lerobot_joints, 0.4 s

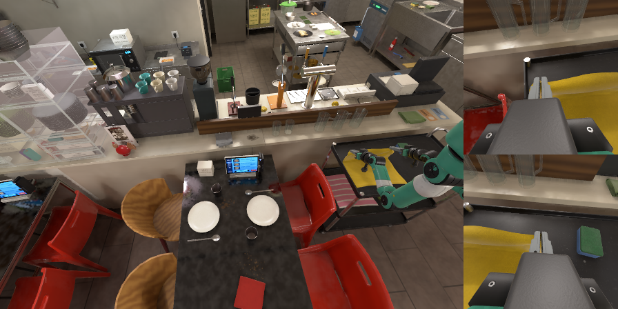R joints -13 -2 101 -12 -47 17, 445 -135 959, 80 3 -60, 1 -100 -3, 3. L joints -12 -1 98 -7 -45 11, 455 128 958, 80 -7 -60, -7 -100 2, 3. Torso joints 414. Base. Camera -315 942 2026, 62 1 -78, -8 -99 -7
{"right_j1.pos": -12.9, "right_j2.pos": -2.4, "right_j3.pos": 100.6, "right_j4.pos": -11.9, "right_j5.pos": -46.5, "right_j6.pos": 17.0, "right_grip.pos": 4, "left_j1.pos": -11.6, "left_j2.pos": -0.9, "left_j3.pos": 98.2, "left_j4.pos": -7.4, "left_j5.pos": -44.5, "left_j6.pos": 10.9, "left_grip.pos": 4, "t1.pos": 413.8, "forward.pos": 0.0, "left.pos": 0.0, "turn_left.pos": 0.0}

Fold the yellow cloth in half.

{"right_j1.pos": -13.9, "right_j2.pos": -23.4, "right_j3.pos": 113.3, "right_j4.pos": -10.0, "right_j5.pos": -33.2, "right_j6.pos": 16.7, "right_grip.pos": 2, "left_j1.pos": -11.3, "left_j2.pos": -21.5, "left_j3.pos": 111.5, "left_j4.pos": -0.8, "left_j5.pos": -32.5, "left_j6.pos": 5.7, "left_grip.pos": 0, "t1.pos": 413.8, "forward.pos": -0.1, "left.pos": 0.0, "turn_left.pos": 0.0}
